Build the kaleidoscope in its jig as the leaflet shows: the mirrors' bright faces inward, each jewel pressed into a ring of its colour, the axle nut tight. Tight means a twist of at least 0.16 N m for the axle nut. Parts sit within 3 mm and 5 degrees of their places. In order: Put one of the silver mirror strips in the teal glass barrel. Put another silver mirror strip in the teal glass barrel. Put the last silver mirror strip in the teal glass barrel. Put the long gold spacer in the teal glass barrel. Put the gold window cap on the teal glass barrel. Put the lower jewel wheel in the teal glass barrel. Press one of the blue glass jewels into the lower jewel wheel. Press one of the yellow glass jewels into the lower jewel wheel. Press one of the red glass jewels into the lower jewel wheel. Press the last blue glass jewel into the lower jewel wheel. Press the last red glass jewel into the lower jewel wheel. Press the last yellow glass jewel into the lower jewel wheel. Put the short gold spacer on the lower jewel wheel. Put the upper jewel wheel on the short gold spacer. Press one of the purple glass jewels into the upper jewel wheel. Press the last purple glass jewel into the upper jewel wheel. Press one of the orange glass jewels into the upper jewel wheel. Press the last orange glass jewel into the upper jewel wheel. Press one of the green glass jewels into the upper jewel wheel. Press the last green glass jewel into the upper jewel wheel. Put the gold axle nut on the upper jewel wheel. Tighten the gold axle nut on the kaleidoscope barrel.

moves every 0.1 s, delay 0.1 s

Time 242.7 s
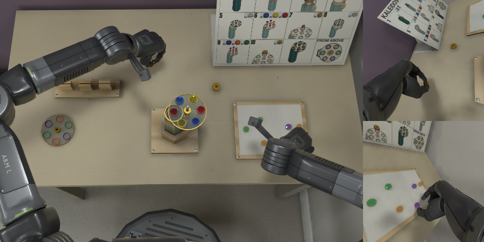C573 R579763314501600500580499560014t515527624i515567626m506544574r490540566l479539559e614681254 L482748372498600500423499436002t515465623i516442625m507455563r490457556l478458550e403682311

L507466483499502500500e498482496
L508467481499502500500
L509468480500502501500
L511467480500502500500
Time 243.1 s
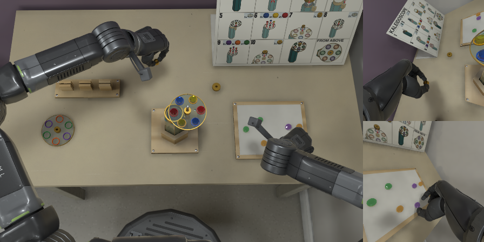C573 R578763314501600499580499560014t515527624i515567626m506544574r490540566l479539559e615682254 L484734366498600499422498438002t515465623i516442625m507455563r490457556l478458550e401675309

L512470478500503500500
L512471478499503500500
L512472478500503500500
L513472477500502500500e505483497
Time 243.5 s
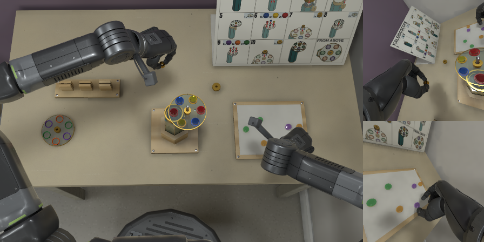C573 R579763314501600500580499560014t515527624i515567626m506544574r490540566l479539559e615681254 L489722357498600500420498441002t515465623i516442625m507455563r490457556l478458550e402670308

L513474476500502500500
L513475474500503500500t503488497i501511497
L513484473499503500500
L514487471499503500500
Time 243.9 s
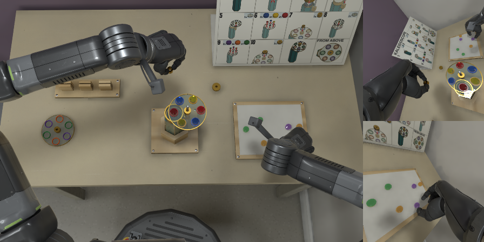C573 R579763313501600500580499560014t515527624i515567626m506544574r490540566l479539559e614680254 L495711348498600500418498443002t515465623i516441625m507455563r490457556l478458550e403663306

L515492469500502500500e507488497
L516496466500503500500
L516499465500503500500
L512503471t500490496i502513495
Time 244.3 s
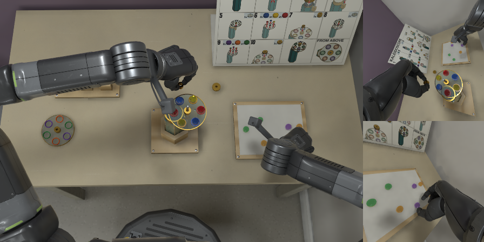C573 R579763314501600500580499560014t515527624i515567626m506544574r490540566l479539559e614681254 L502708335498600500415498447002t517465624i516441626m507455563r490457556l478458550e406659305

L508510481499501500500
L504513490499501500500
L501513496
L499508499t502488496i502510496e500501500
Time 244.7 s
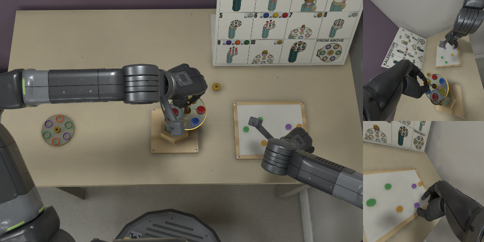C573 R579763314501600500580499560014t515527624i515567626m506544574r490540566l479539559e614681254 L506711327498600499414498449002t516466624i516442625m507455563r490457556l478458550e409658306

L499503499
hold
hold
hold
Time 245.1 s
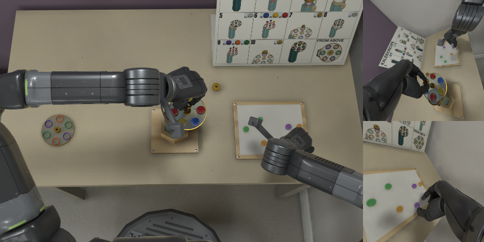C573 R579763314501600500580499560014t515527624i515567626m506544574r490540566l479539559e614681254 L506714327498600499414498449002t516465623i516442625m507455563r490457556l478458550e409658306

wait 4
L499500500
hold
hold
hold
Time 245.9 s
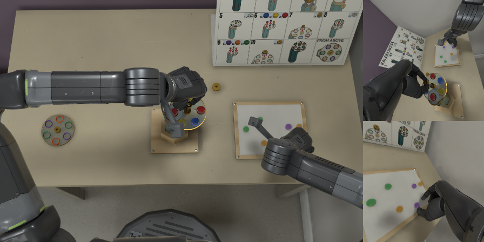C573 R579763314501600500580499560014t515527624i515567626m506544574r490540566l479539559e614681254 L506714327498600499414498449002t516465623i516442625m507455563r490457556l478458550e409659306

hold
L498499499
L498500499
L498500499
L498501499
hold
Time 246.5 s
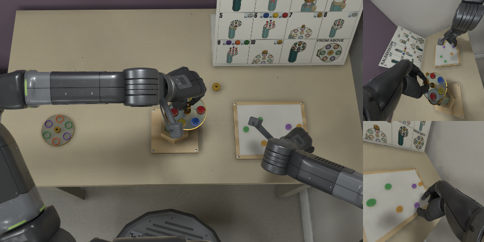C573 R579763314501600500580499560014t515527624i515567626m506544574r490540566l479539559e614681254 L506714327498600499414498449002t516465623i516442625m507455563r490457556l478458550e408659306

L499501500
hold
L499500499
L499500499
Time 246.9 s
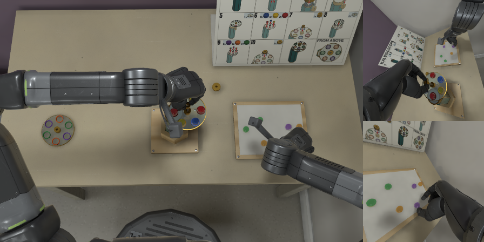C573 R579763314501600500580499560014t515527624i515567626m506544574r490540566l479539559e614681254 L505715327498600499414498449002t516465623i516442625m507455563r490457556l478458550e408659306

L499501499
L500501499
L500501499
L499501499
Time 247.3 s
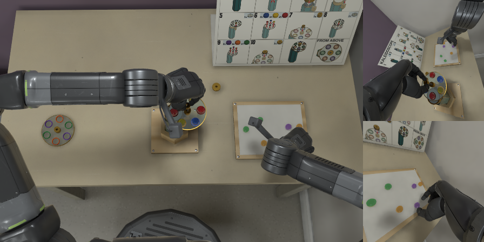C573 R579763314501600500580499560014t515527624i515567626m506544574r490540566l479539559e614681254 L505716327498600499414498449002t516465623i516442625m507455563r490457556l478458550e408660306

L499501499
hold
L499501499
L499502499
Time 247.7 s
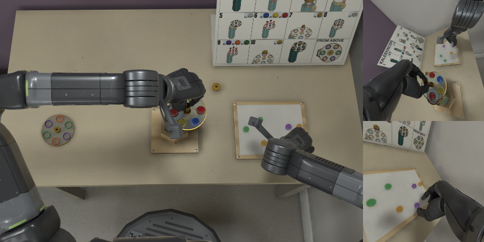C573 R579763314501600500580499560014t515527624i515567626m506544574r490540566l479539559e614681254 L505716327498600499414498449002t516465623i516441625m507455563r490457556l478458550e408660307

L499504500
L499504500
L499504499
L499504499
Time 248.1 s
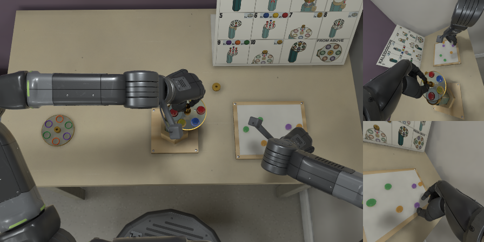C573 R579763314501600500580499560014t515527624i515567626m506544574r490540566l479539559e614681254 L505718327498600499414498449002t516465623i516441625m507455563r490457556l478458550e408661307

L499504499
L499504499
L499504499
L499504499
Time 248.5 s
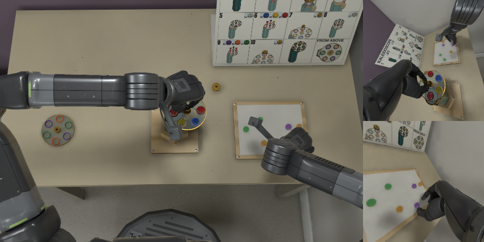C573 R579763314501600500580499560014t515527624i515567626m506544574r490540566l479539559e614681254 L505720327498600499414498449002t516465623i516441625m507455563r490457556l478458550e408662307

L499503499
L499502499
L499501499t500489497i501512497
L499501499
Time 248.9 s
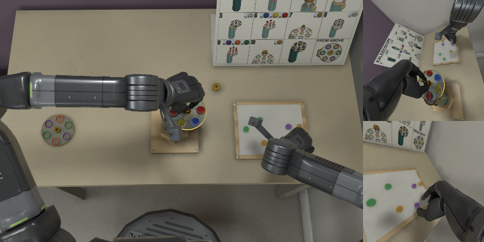C573 R579763314501600500580499560014t515527624i515567626m506544574r490540566l479539559e614681254 L505722327498600499414498449002t516465623i516441625m507455563r490457556l478458550e408662308

L499501499
L499501499
hold
L499501499
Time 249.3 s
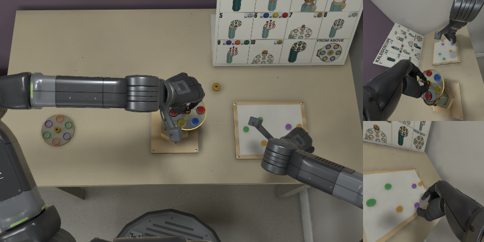C573 R579763314501600500580499560014t515527624i515567626m506544574r490540566l479539559e614681254 L505723327498600499414498449002t515465624i516441626m507455563r490457556l478458550e408663308

hold
L499501500
L499499499
hold
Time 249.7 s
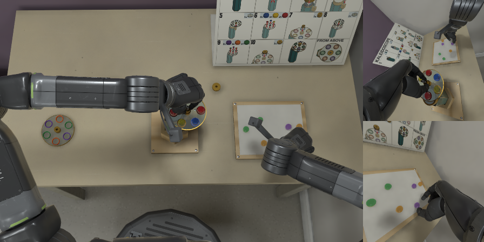C573 R579763314501600500580499560014t515527624i515567626m506544574r490540566l479539559e614681254 L505723327498600499414498449002t515465624i516441626m507455563r490457556l478458550e408663308

hold
hold
hold
hold
L499499500t501492498i502509497
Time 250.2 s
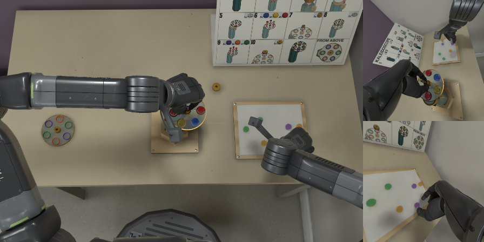C573 R579763314501600500580499560014t515527624i515567626m506544574r490540566l479539559e614681254 L505723327498600499414498449002t515465624i516441626m507455563r490457556l478458550e408663308

Lt500497499i500503499
L499498499t500501500i500499500
Lt500501500
Lt500502500i500498500
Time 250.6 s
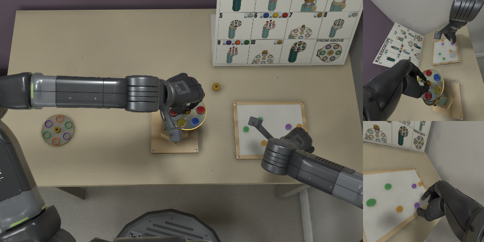C573 R579763314501600500580499560014t515527624i515567626m506544574r490540566l479539559e614681254 L505723327498600499414498449004t515466624i515440626m507455563r490457556l478458550e408663308

Lt500502500i500498500
Lt500506500i499493500m500500502r500501501l500501501
Lt500506500m500501505r500501502l501503503
Lm500501504r500502506l500501504
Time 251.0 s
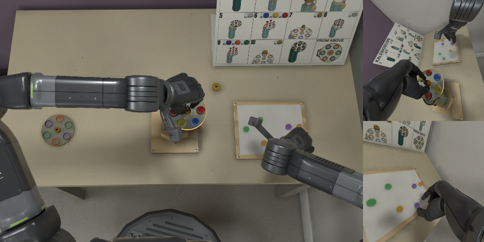C573 R579763314501600500580499560014t515527624i515567626m506544574r490540566l479539559e614681254 L505723327498600499414498449010t515470624i515435626m507455564r490458556l478459551e408663308

Li500499499m500501507r500501504l501502504
Lr501503504l501501505
Lm499500505r501502503l501501504
Lr500501503l500500503
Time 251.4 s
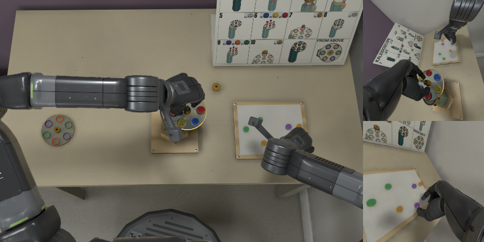C573 R579763314501600500580499560014t515527624i515567626m506544574r490540566l479539559e614681254 L505723327498600499414498449014t515473624i515433625m507457572r490461562l479461557e408663308

Lm500500502
L499497499r500500502l500500501
L500489499m500500501r500500502
L499479499
L494472499r500499501l500500501
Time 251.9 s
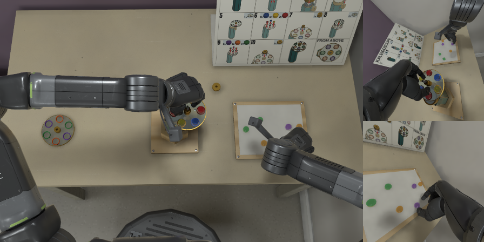C573 R579763314501600500580499560014t515527624i515567626m506544574r490540566l479539559e614681254 L505721327498600499414498449014t515473624i515433625m507457574r490461565l479461559e408662308

L486470499501498500500
L473480499500496500500
L460492500500495500500e465504483
L453501501500494500500
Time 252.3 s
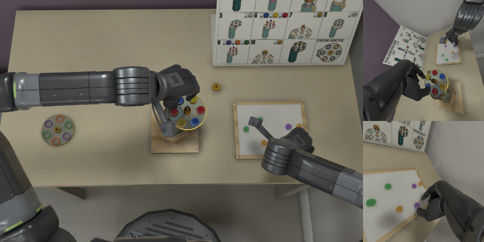C573 R579763314501600500580499560014t515527624i515567626m506544574r490540566l479539559e614681254 L500711327498600500416498446014t515473624i515433625m506457574r490460566l478461560e402660304

L451502501500494500500
L451503501500494500500
L451503500500494500500e461518473
L452506500500494501500
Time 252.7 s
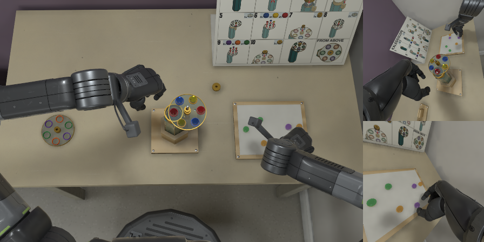C573 R578763314501600500580499560014t515527624i515567626m506544574r490540566l479539559e614681254 L480712327499600500420499439014t515473624i515433625m506457574r490460566l478461560e385666294

L455509499500495501500
L457515500500495500500
L458518500500494500500
L460521500500494501500
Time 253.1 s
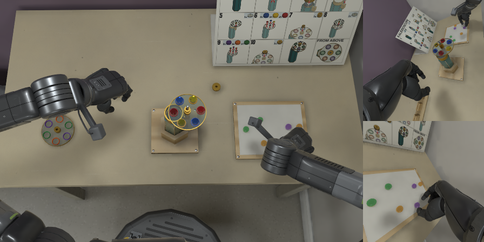C573 R578763314501600500580499560014t515527624i515567626m506544574r490540566l479539559e614681254 L460716327499600500426499433014t515473624i515433625m506457574r490460566l478461560e371676282

L460522499500495501500
L460523499500495500500
L459523499500495500500
L459523499500495501500
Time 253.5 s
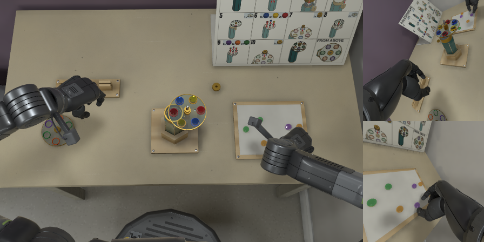C573 R578763314501600500580499560014t515527624i515567626m506544574r490540566l479539559e614681254 L443726327499600500431499427014t515473624i515433625m506457574r490460566l478461560e362688268

L459523500500494501500e490527466
L459523500500494500500
L459523500500495500500e495525466
L461522500500495501500
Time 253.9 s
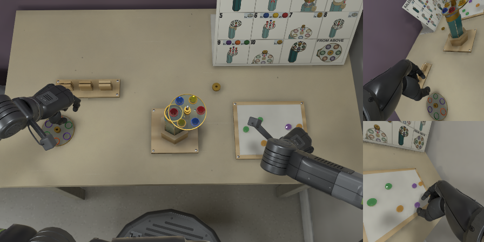C573 R578763313501600500580499560014t515527624i515567626m506544574r490540566l479539559e615682254 L426736326499600499437499422014t515473624i515433625m506457574r490460566l478461560e357700253

L464526500500495501500
L472530499500496500500e500512477
L481535499
L491535500
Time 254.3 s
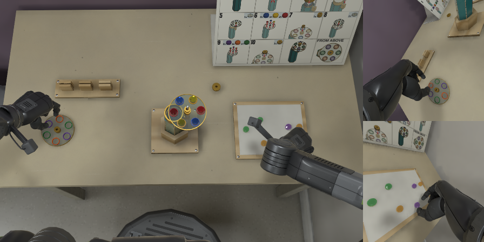C573 R578763314501600500580499560014t515527624i515567626m506544574r490540566l479539559e615681254 L411747326499600499443499418014t515473624i515433625m506457574r490460566l478461560e357706241

L497533499500499501500
L500526500
L501518500
L501509500
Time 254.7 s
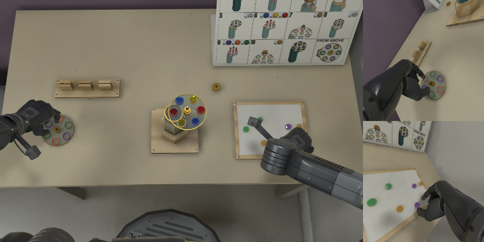C573 R578763314501600500580499560014t515527624i515567626m506544574r490540566l479539559e614681254 L408762326499600499444498417014t515473624i515433625m506457574r490460566l478461560e357706240

L501502499
hold
hold
hold
